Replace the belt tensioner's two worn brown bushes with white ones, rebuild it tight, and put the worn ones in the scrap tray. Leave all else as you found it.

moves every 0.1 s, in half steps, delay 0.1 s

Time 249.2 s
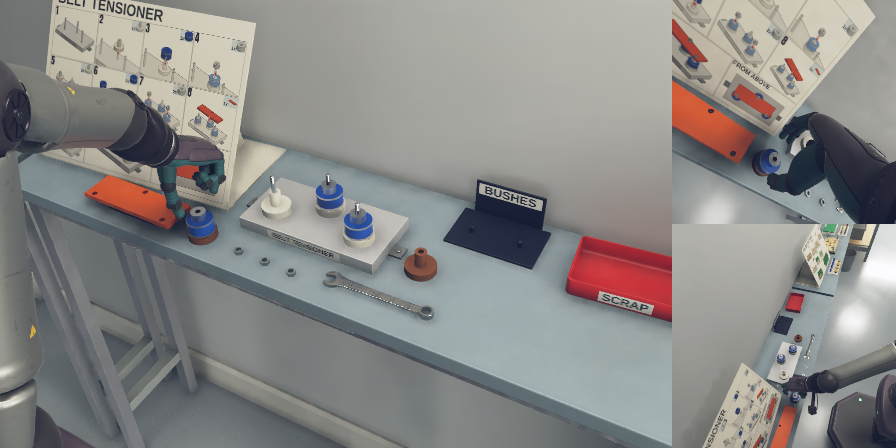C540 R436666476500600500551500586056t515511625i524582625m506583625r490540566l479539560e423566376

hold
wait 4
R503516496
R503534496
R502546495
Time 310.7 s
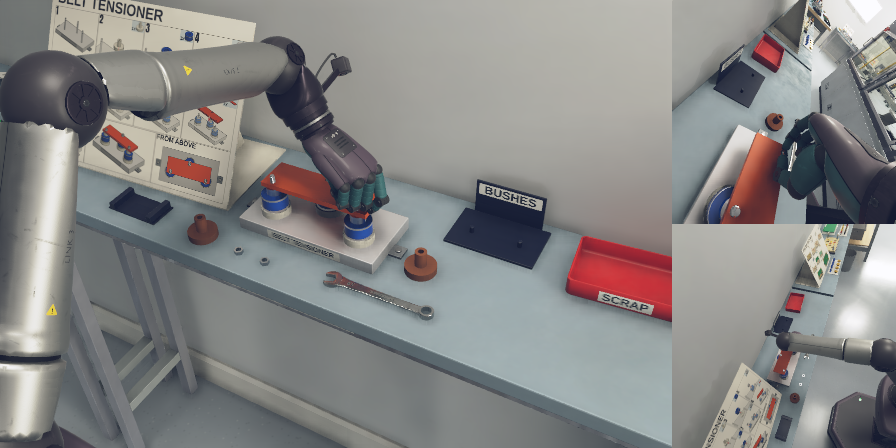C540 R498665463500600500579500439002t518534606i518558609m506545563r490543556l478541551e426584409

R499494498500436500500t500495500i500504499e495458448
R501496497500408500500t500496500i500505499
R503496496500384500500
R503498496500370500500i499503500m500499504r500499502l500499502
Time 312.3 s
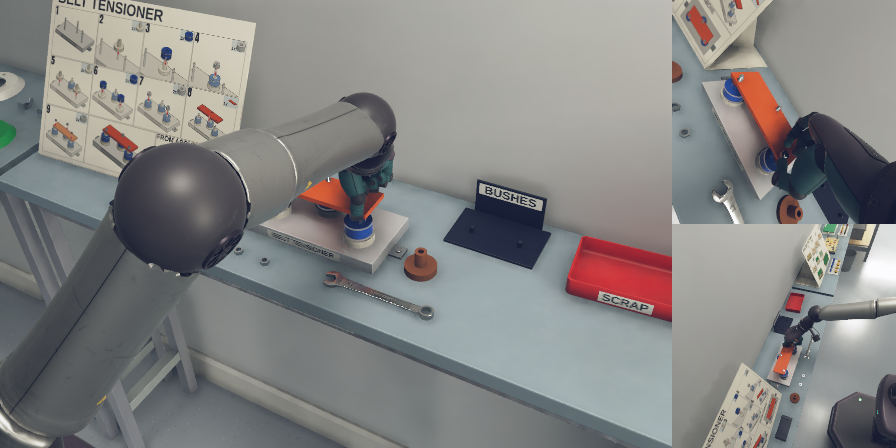C540 R498665464501600498481502598008t517530606i518564608m506543574r490540566l478539559e471587362

R503498496502368504500
R501504497502382504500
R500508496501408502500
R498506496499444503500
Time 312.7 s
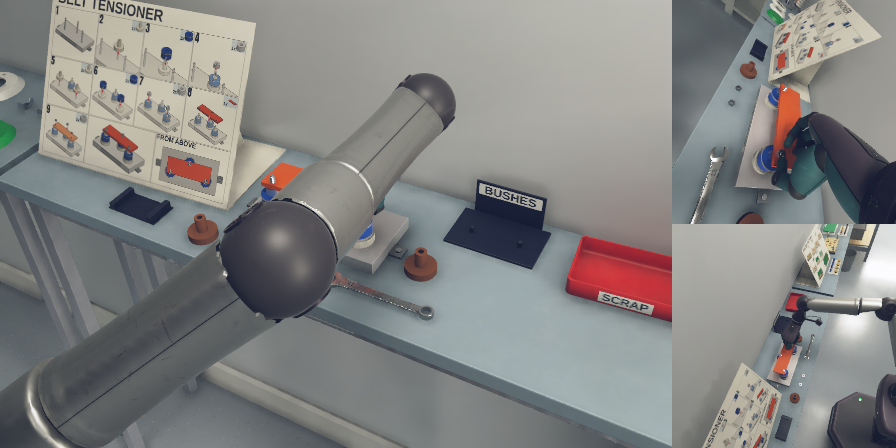C540 R499665464501600500424500565008t517530606i518564608m506543574r490540566l478540559e483604370

R498504496499472503500
hold
R499500498
hold
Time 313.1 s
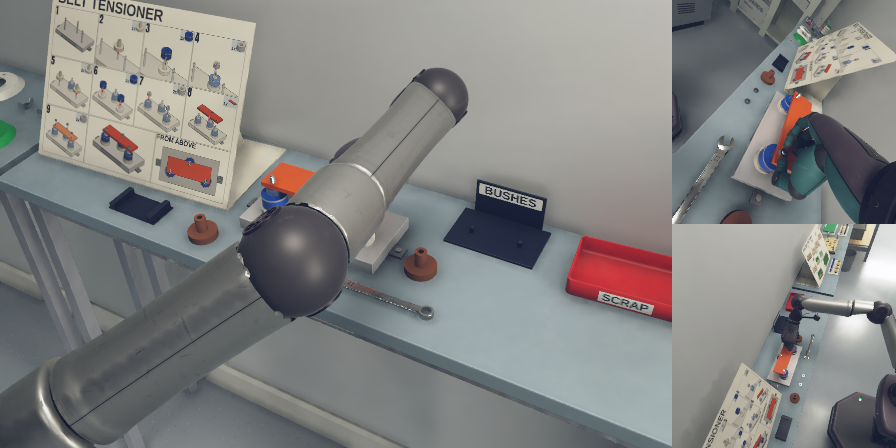C540 R499665464500600500417500556008t517530606i518564608m506543574r490540566l478540559e484607374

Rt500504501i501495500
R499498498500502500500
R499498498500504500500t500504500i501495500
R499498498500508500500i500495500
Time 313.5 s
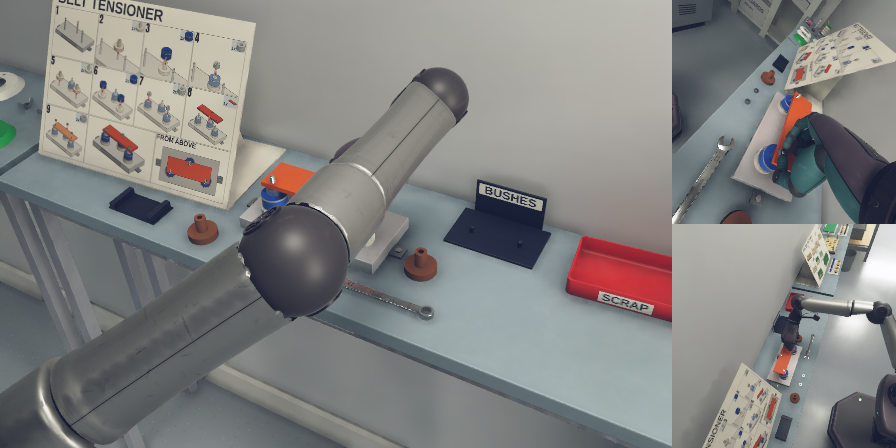C540 R499665464500600500417500556003t517533607i518560608m506543574r490540566l478540559e484607374

R497498499500512500500t500499499i500498499
R499498498500530500500t501503497i501495496m500500498r500500498l501500499
R499500498500550500500t501507495i502492494m500500497r500500497l501500497
R500498496500580500500t501509495i502491495m500500497e473442437
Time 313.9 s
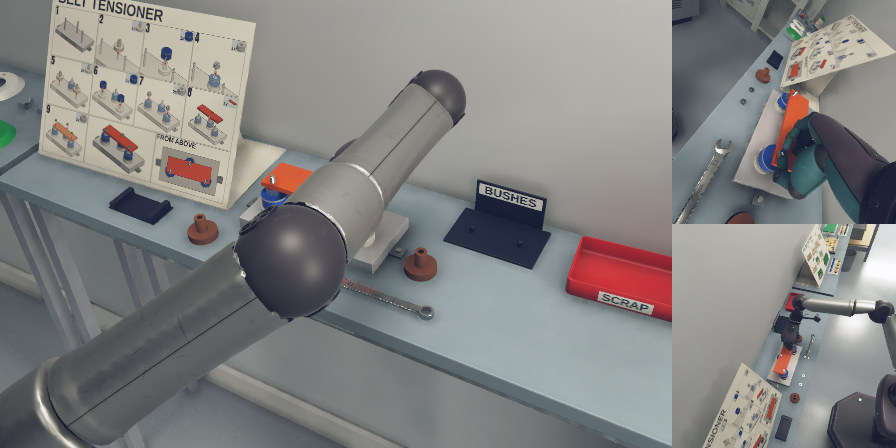C540 R499665464500600500423500564002t518534606i519558607m507543573r490540565l479540559e483606372

R500498496500604500500t501510496i502490496m500500497r500500497l501500497
R499498494500622500500i501490495m500500497r500500497
R497500495502630499500m500500497r500500497l500500498
R497502495502632499500m500500497r500500497l500500498
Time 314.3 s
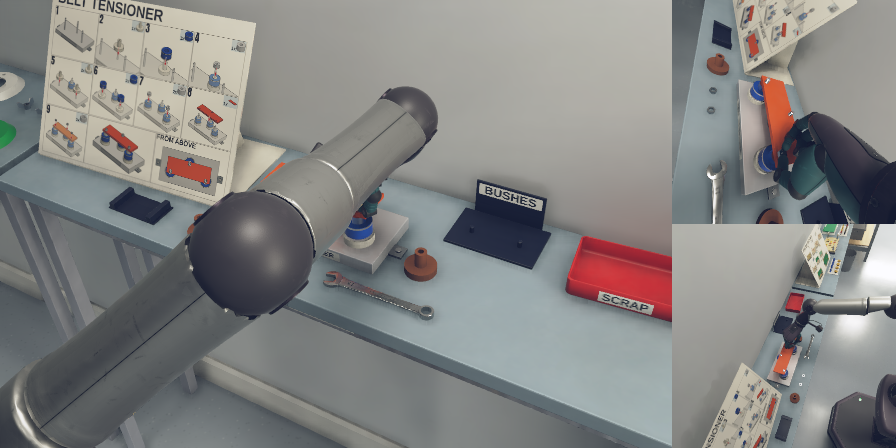C540 R499665464499600499468501595002t517534606i518558608m507543569r490540561l479540555e477594362

R497502495502632499500
R497502495502622499500t502510495m500500497r500501497l500501498
R495502496502612499500
R495500496502602499500m500500497l500501498
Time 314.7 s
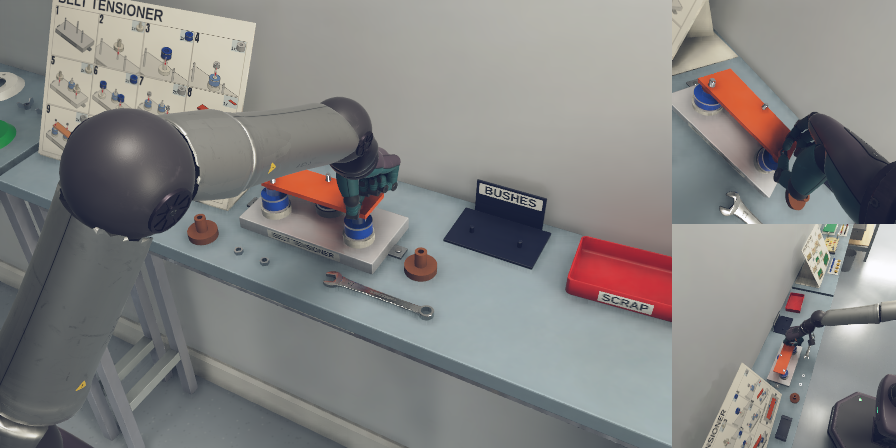C540 R499665463499600499544501590002t517534606i518558607m507543565r490541558l479540552e450574370

R495500496502598499500m500501498r499501498
R495500498501596497500
R495500498499600498500
R495498498499610498500m500501499r500502499l500501500e425514585
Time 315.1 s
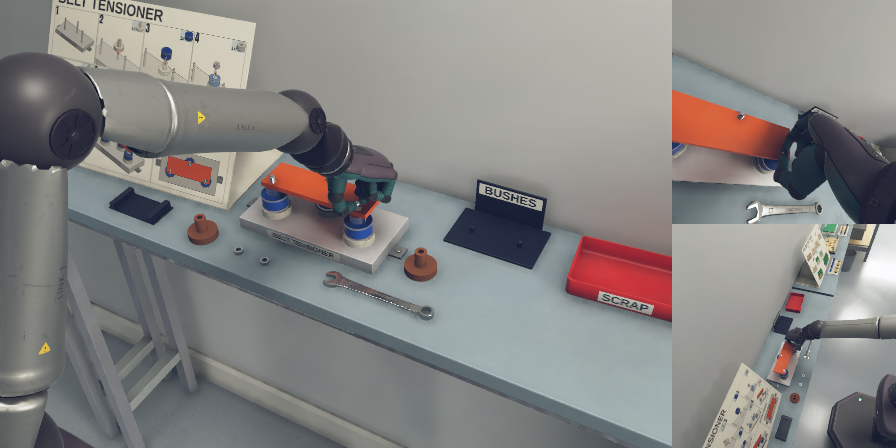C540 R499665463498600500584501554002t517534606i518558607m507544563r490542556l478541551e432570383

R495498498499620498500
R496498500498628496500
R496498500498628496500
R494498501498622496500
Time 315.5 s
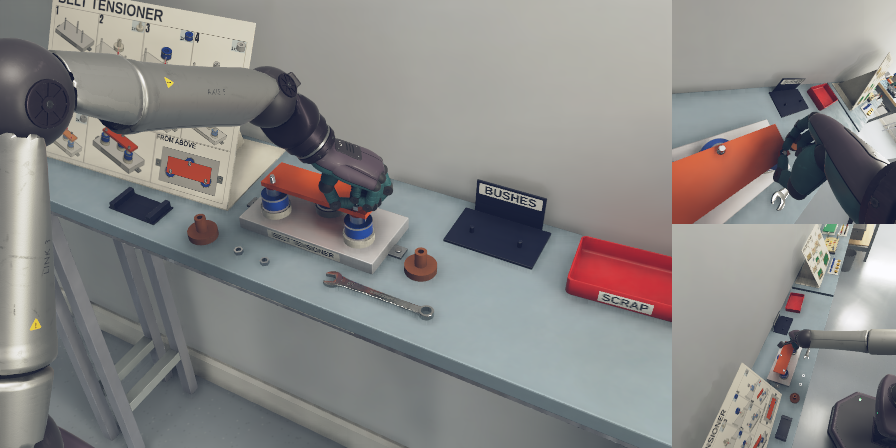C540 R499665463498600500600502499003t517534606i518558608m507545562r490543556l478542551e426573393

R494498501498606496500
R496498502499584498500
R496498502499558498500
R496498502500534500500
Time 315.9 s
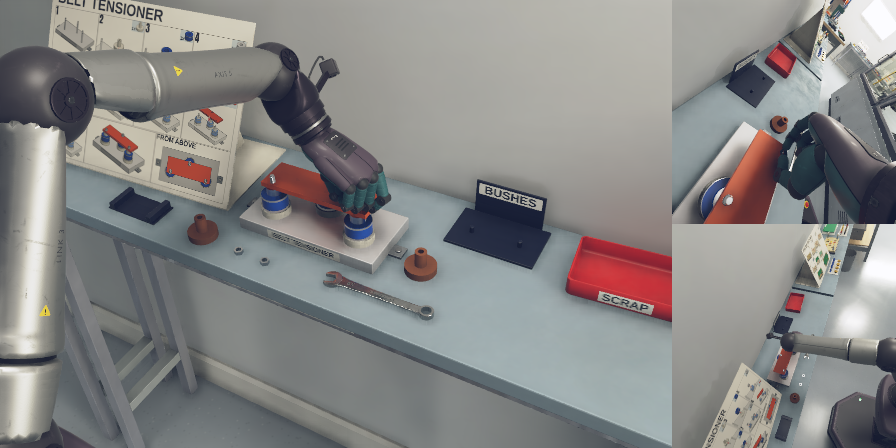C540 R498665463500600500582500443002t517534606i518558608m507545562r490543556l478542551e425584409

hold
hold
hold
hold
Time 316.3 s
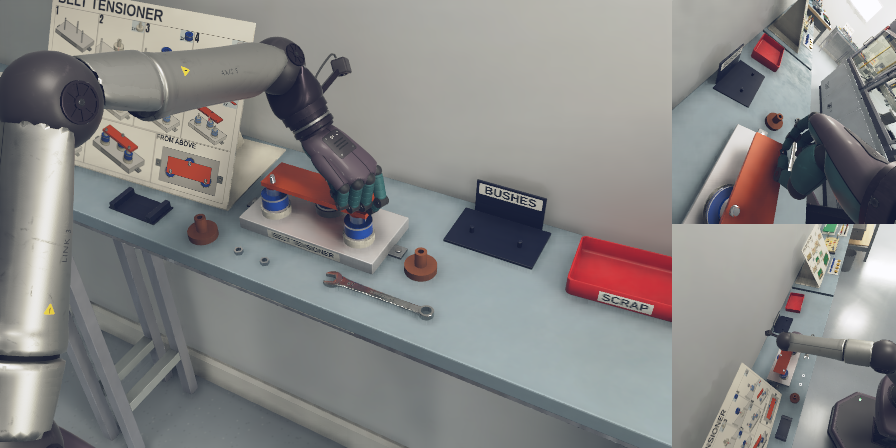C540 R498665463500600500578500437002t517535606i518558608m507545562r490543556l478542551e425585410

R498498501500494500500t501506497i502493496
R498496501500484500500t500501500i500499500
R500494500500462500500t500498500i500502500
R500494500500436500500t500496500i499504500
R501496497500406500500t500495501i499505500
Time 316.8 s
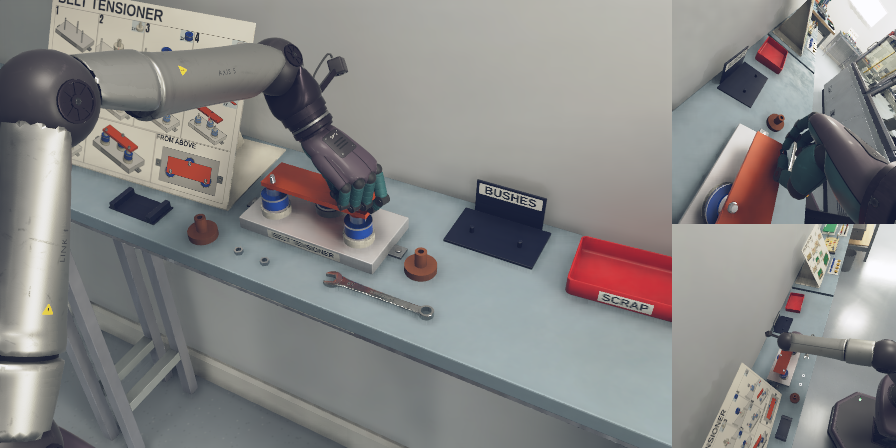C540 R498665463500600500585500447004t517534606i518560608m507545562r490543556l478542551e424582407

R501496497500384500500t500497500m500500501r500499501l500500501
R503498496500370500500m500499505r500499502l500500503
R501498497502366499500m500499506r500498506l501498505
R499498498502372499500i500500499m500500506r500499504l500499503
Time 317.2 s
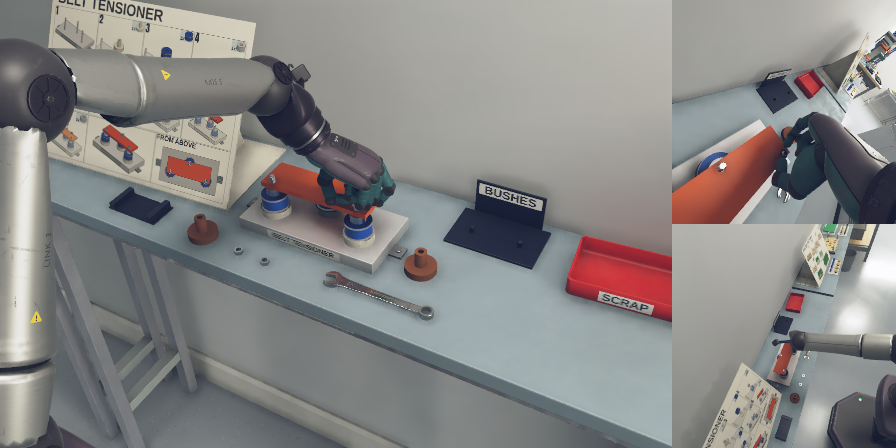C540 R499665463499600499600501506009t517530606i518564608m507544565r490542557l478542553e425573393

R499496498502382499500m500500506r500497504l501497504e568476407
R502496499504392498500m500499505r500498504l501498503
R504496498504398498500m500499504l501499503
R504496498504402498500
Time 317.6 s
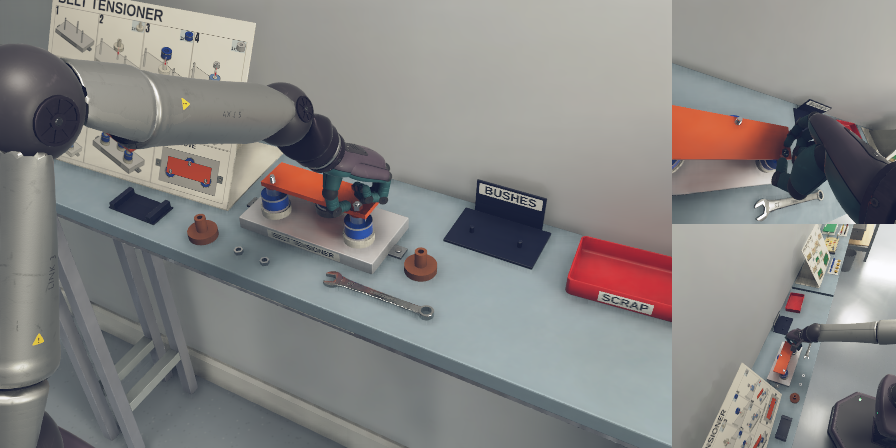C540 R498665463499600498576502565009t517530606i518564608m507544573r490539564l479538558e437570379

R503496501502398499500r500501501
R503494501503388501500r500501501l500500501
R503492501504378503500r500501501
R504490500505368504500e660610435
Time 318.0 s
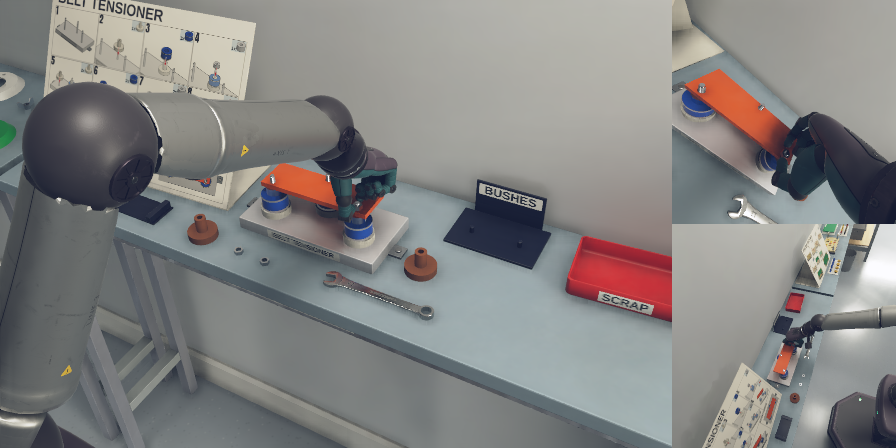C540 R498666464500600497536502593009t517530606i518564608m507543574r490540565l479539559e451574369

R504490500506364503500r500500501e647626469
R504492498504362503500e627632509
R501496497504366503500e597624546
R501502497502380504500
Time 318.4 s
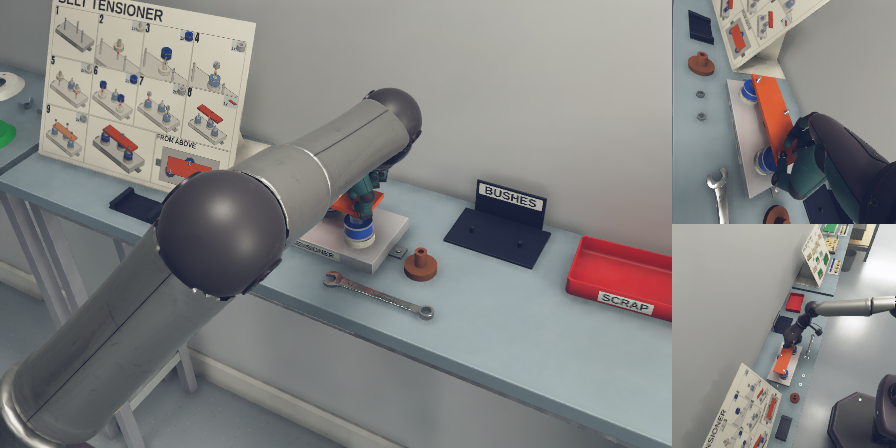C540 R499665464501600499464501593009t517530606i518564608m507543574r490540566l479539560e475591363

R498508496500404504500
R498506496499440503500
hold
R498500496
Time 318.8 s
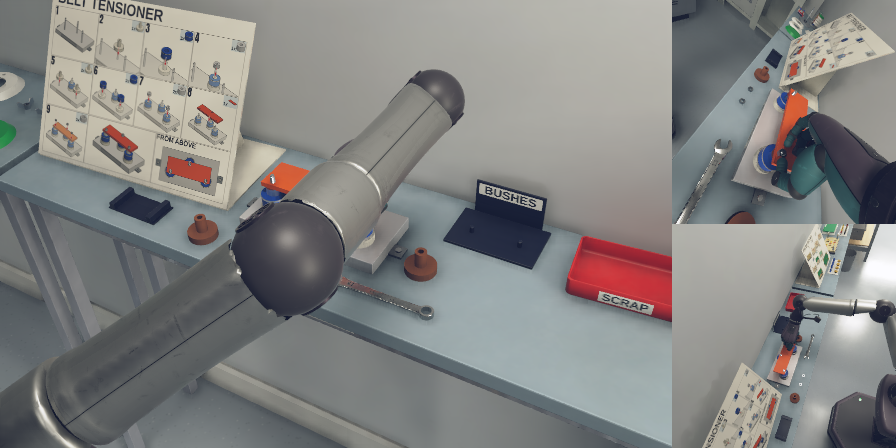C540 R499665464500600500420500559009t517530606i518564608m507543574r490540566l479539560e483605372

hold
hold
Rt500503500i500497500
R499500498500504500500t500504500i501495500
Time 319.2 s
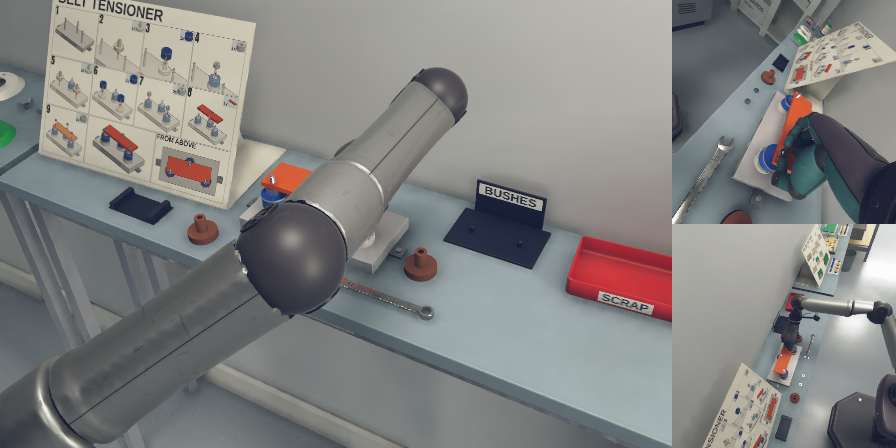C540 R499666464500600500417500556009t517530606i518564608m507543574r490540566l479539560e483607374

R499498498500508500500
R499498498500514500500t500503500i501495500
R499498498500530500500i500498500
R499498498500552500500t500498500i500499500
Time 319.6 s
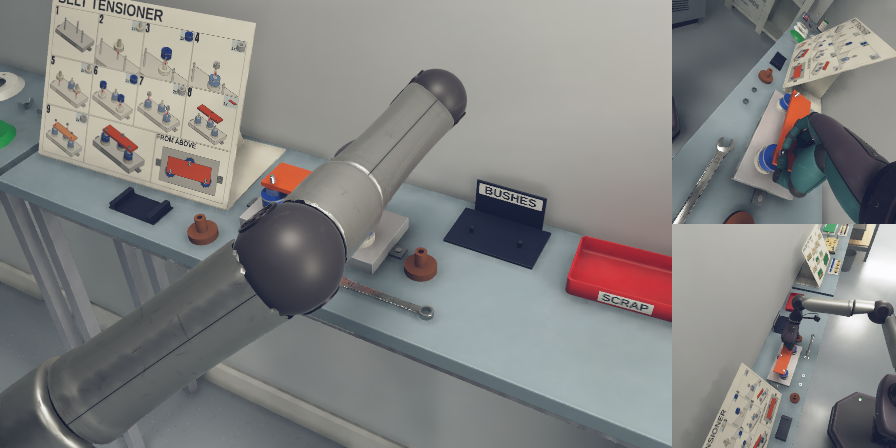C540 R499666464500600500420500560002t517534606i519559608m507543574r490540566l479539560e483606373

R499498498500582500500t500501498i500496497m500500499r500500499l500500499
R498498496502606499500t501506497i501493496m500500497r500500497l501500497
R500498496502624499500t501509496i502491495
R499500494502630499500m500500497r500500497l501501497
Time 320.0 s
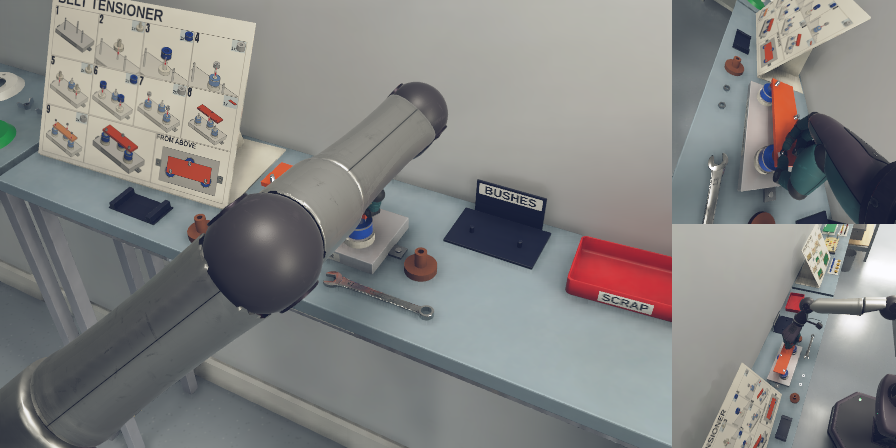C540 R499665464500600499454501589002t517534606i518558607m507543572r490540564l479539558e479597365

R497502495502632499500t501510495i502489494m500500497r500500497l501500497
R497502495502630499500m500500497r500500497l500500498
R495502496502622499500m500500497r500500497l500500498
R495500496502610499500t501510496i502489495m500500497r500500497l500500498
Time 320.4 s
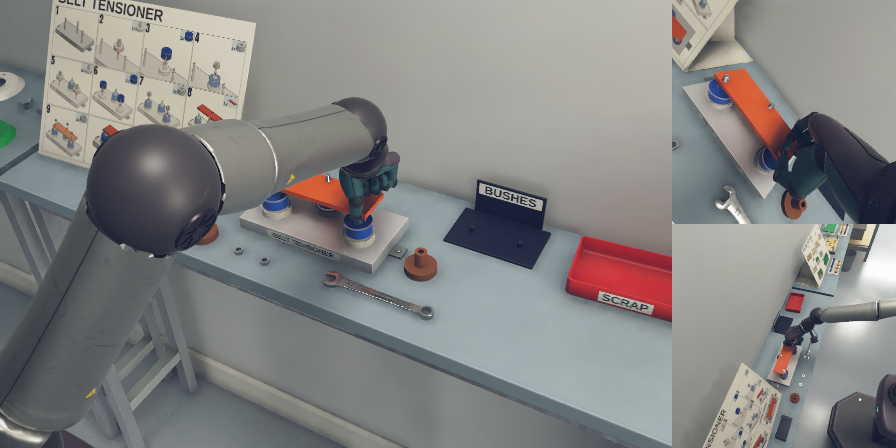C540 R499666464499600499532501595002t518534605i518558607m507543568r490540560l479539554e455575368

R495500496502602499500
R494500497502596499500m500500497r500501498l500501498
R495500498501594497500
R495500498499600498500e410504582
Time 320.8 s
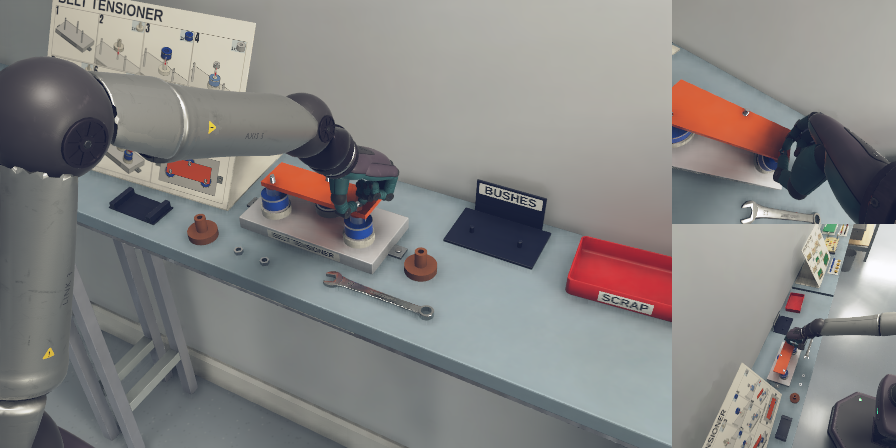C540 R499666463499600500572501569002t518534605i518558608m507543565r491540558l479540552e439571378

R495500498499612498500t501509496m500501498r499501499l500501499
R495500498499622498500
R496500500498630496500
R496500500498628496500i503488493m500501500r500501499l500501499
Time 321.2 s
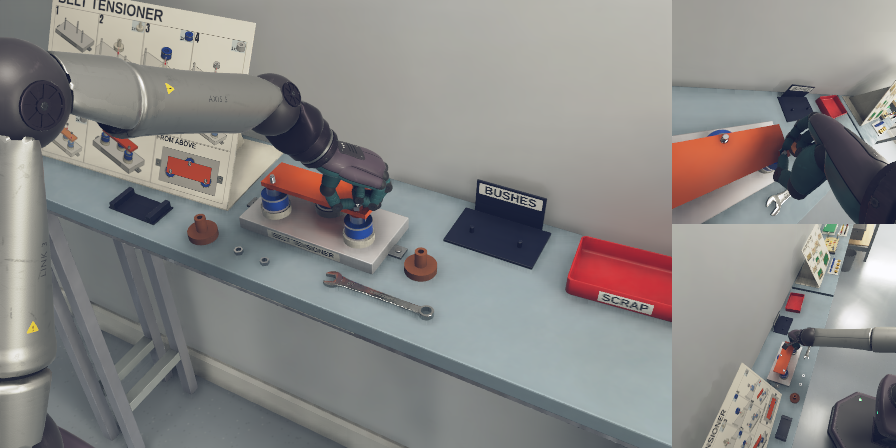C540 R499665463498600501600502506002t518535606i518558608m507544563r490541557l478541551e424574394

R494500501498620496500
R495500503499602498500
R495500503497580499500
R496500502497556499500
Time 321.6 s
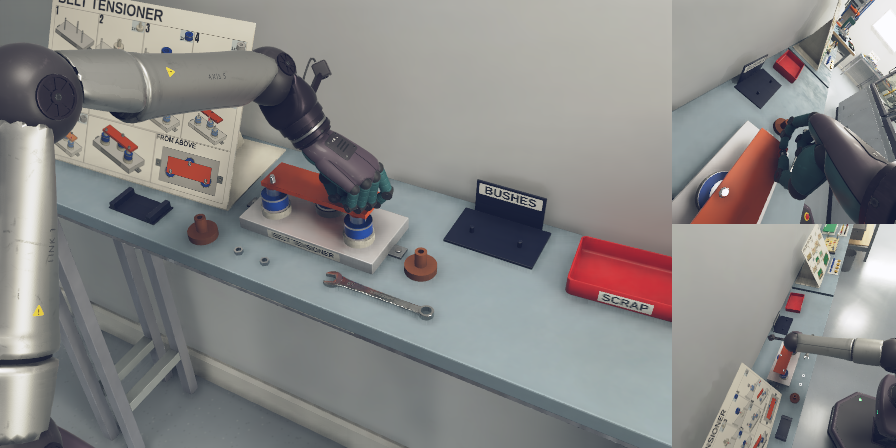C540 R498665463500600501586501449002t516534606i524557608m507545563r490542556l478542550e423582408

hold
R498502501498514501500
Rt504510495i497490494r500501500
R498502501
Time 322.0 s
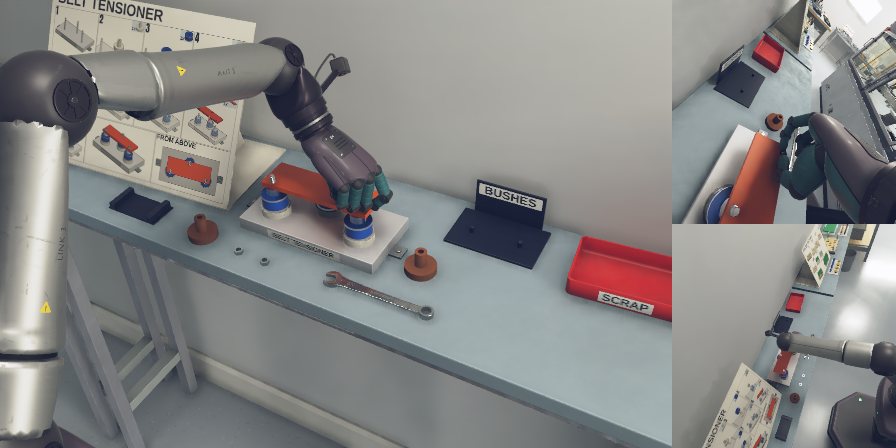C540 R498665463500600500578500437002t516534606i523557608m507545563r490542556l478542550e424585411

hold
Rt503508496i499490494
R496500500500494500500t501503498i499497498
R497498499500486500500t500499500i501501500
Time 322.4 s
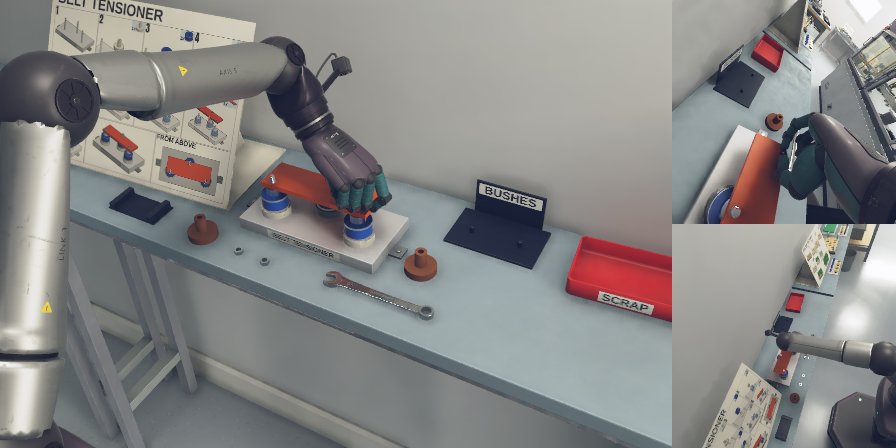C540 R498665463500600500578500438002t517534606i521557608m507545563r490543556l478542550e424585411

R497496499500464500500t500496501i501503500
R499496498500440500500t500494501i501505500
R501496497500410500500t500496500i501504500
R503496496500388500500i499504500m500499503r500498502l500499502
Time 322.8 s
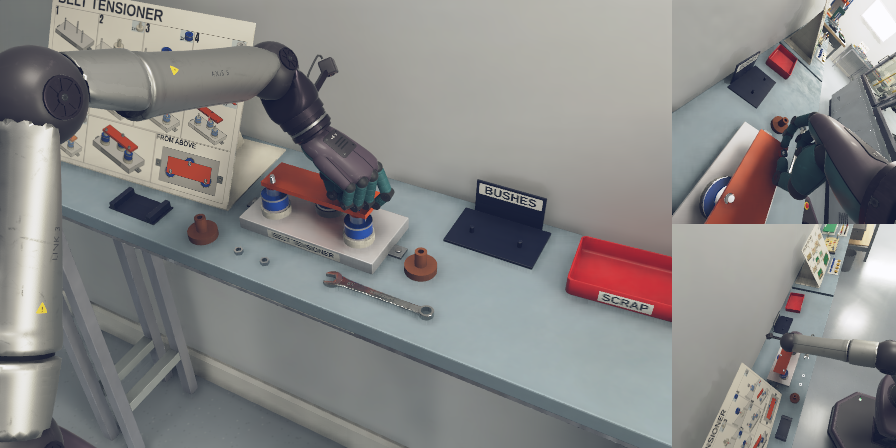C540 R498665463500600500592500461009t517529606i522562608m507545563r490543556l478542550e422580405

R501498497500372500500i497502500m500499506r500497504l500499503
R501498497500366500500r500498506l501498506
R499498498502372499500i498500500m499500506l501499503
R501496497502384499500t501500500i498500500m499500505
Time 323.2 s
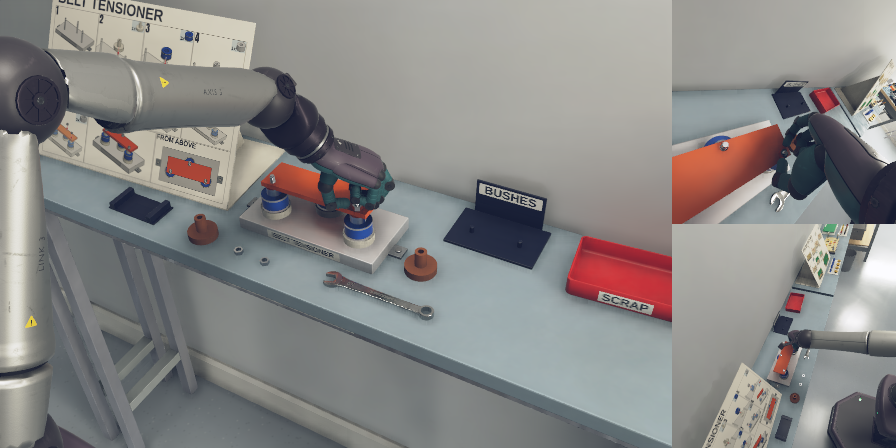C540 R498665463498600499595502531010t517529606i519564608m506544569r490540562l479540556e426572390

R502496499504394498500m500499505r500500502l500500502e583488410
R504496498504400498500r500500502
R504496498504402498500r500500502
R504494500502400499500r500500502l500500502
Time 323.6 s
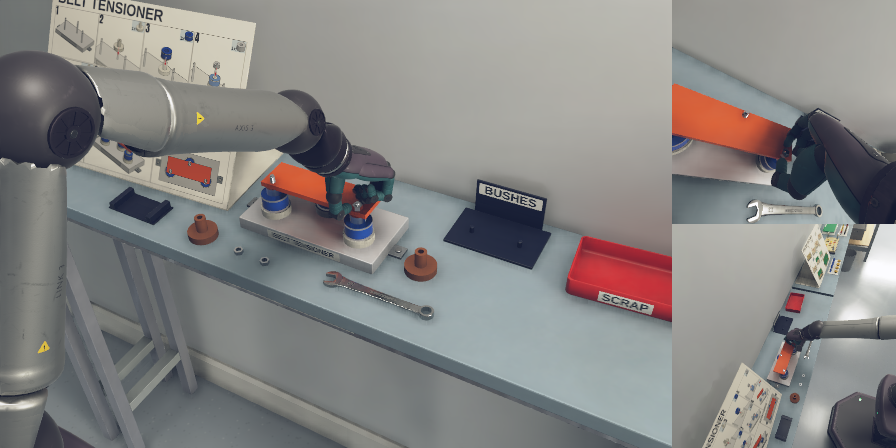C540 R498666463499600498563502577009t518529606i518564608m506543574r490540564l478540557e440571377

R503494501503390501500r500500502
R503492501504378503500
R503490501504370503500
R503490501506364503500l501499501
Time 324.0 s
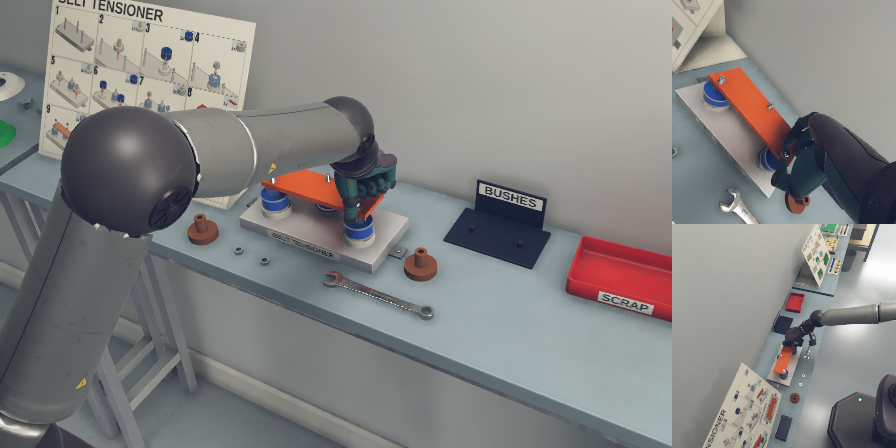C540 R498666464500600498505502600009t518529606i518564608m506543574r490540566l478540559e462580365

R503492501504362503500
R504496498504364503500
R501500497502378504500
R500506496502398504500
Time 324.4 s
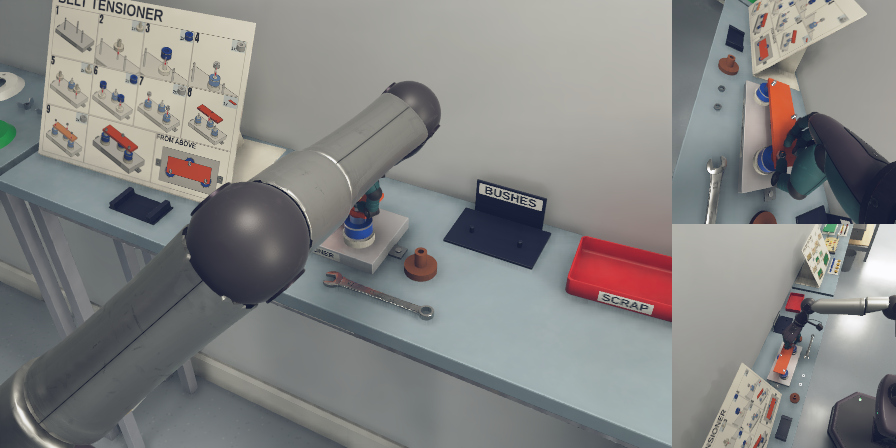C540 R499665464501600500437501578009t518529606i518564608m506543574r490540566l479539560e479598368

R498506496500432504500
R498504496499464503500
hold
hold
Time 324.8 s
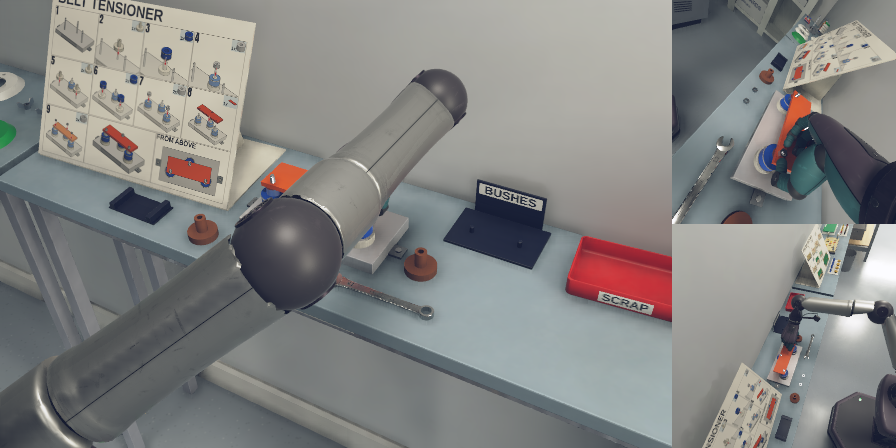C540 R499666464500600500417500556009t518529606i518564608m506543574r490540566l479539560e483605374

hold
Rt500501500i500499500
R499498498500502500500t500505500i501495500
R499498498500504500500
R499498498500508500500i501495500
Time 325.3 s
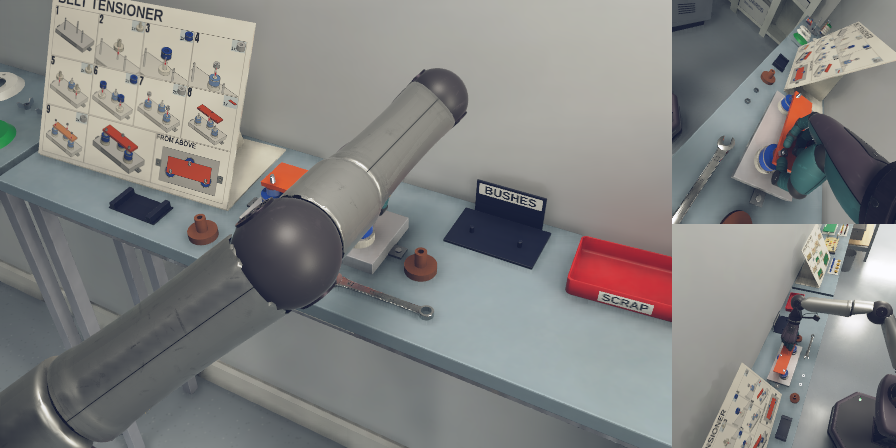C540 R499666464500600500417500556004t518533606i519560608m506543574r490540566l479539560e483605374

R499498498500512500500t500502500i500495500
R499498498500530500500t500498500i500499500
R499498498500552500500t500501498i500496497m500500499r500500499l500500499
R500500496500584500500t501506496i501493495m500500497r500500497l500500497e471438436
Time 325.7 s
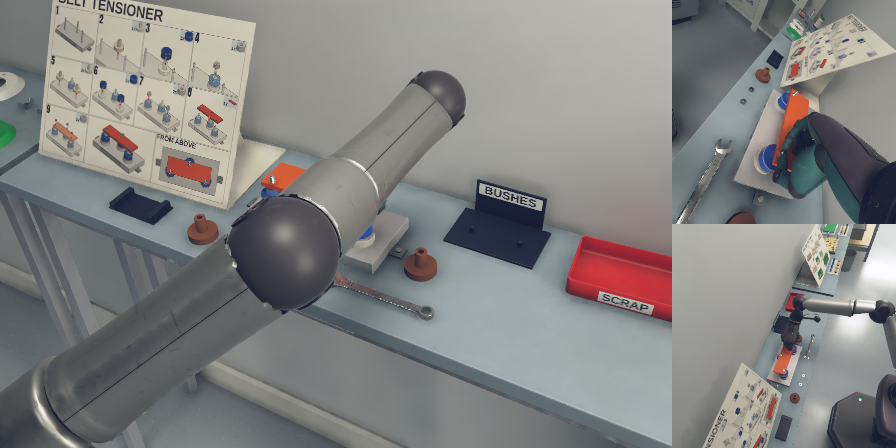C540 R499666464500600500426500567003t518533606i519558608m506543574r490540566l479539560e481602371

R500498496500608500500t501509495i502490494l501500497
R500498496502622499500t501508496m500500497r500500497
R497500495502630499500t500509496i502489494m500500497r500500497l501501497
R497502495502632499500m500500497
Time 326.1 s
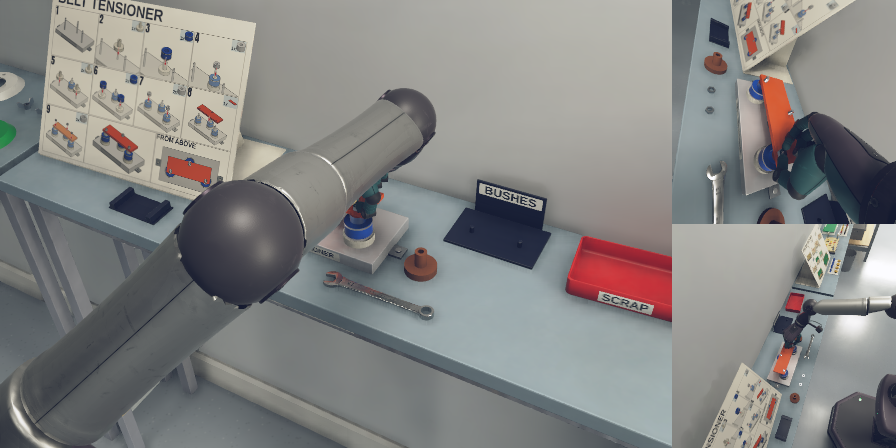C540 R499666464500600499479501598001t518534605i519558608m507543570r490540562l479539556e471588362

R495502496502630499500m500500497r500500497l500500498
R495502496502620499500m500500497r500500497l500500498
R495500496502608499500
R495500496502600499500m500500497r500501498l500501498
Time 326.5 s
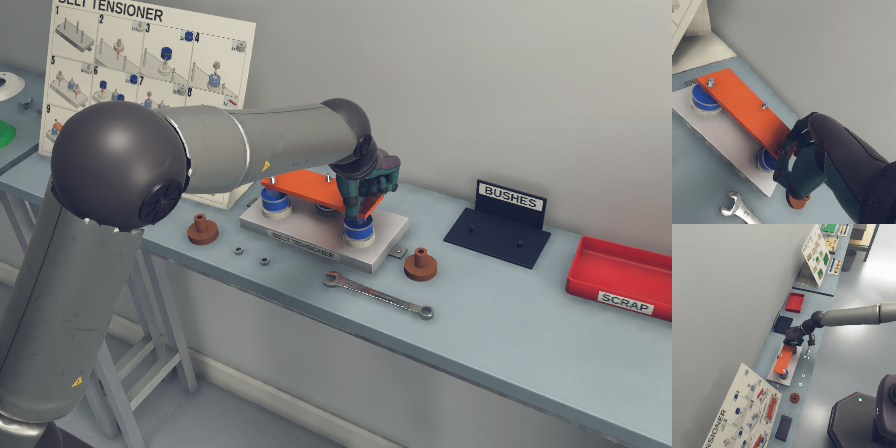C540 R499666463499600499545501589002t518534605i518558608m507543566r491540559l479540553e449573371

R495500496502596499500
R495500498499594498500
R495500498499598498500m500501498r499501499l500501499
R495500498499610498500
